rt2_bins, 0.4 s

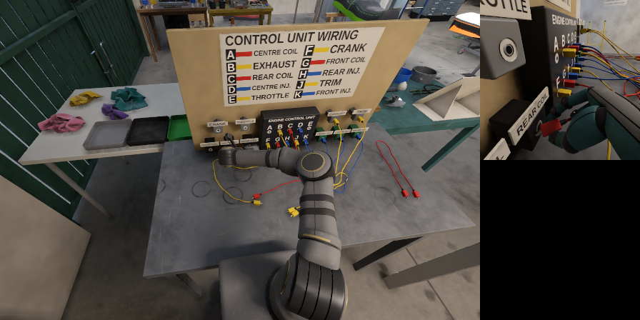R 630 13 64, 73 -4 -68, -5 -100 0, 0, tips 9 31 103, 25 46 104, 6 38 53. Base. Head -8 49. Camera 17 148 707, 65 -9 -75, -14 -99 0

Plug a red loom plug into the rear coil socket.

0 129 128 128 128 128 128 255 126 127 129 128 129 129 128 128 128 128 128 128 128 128
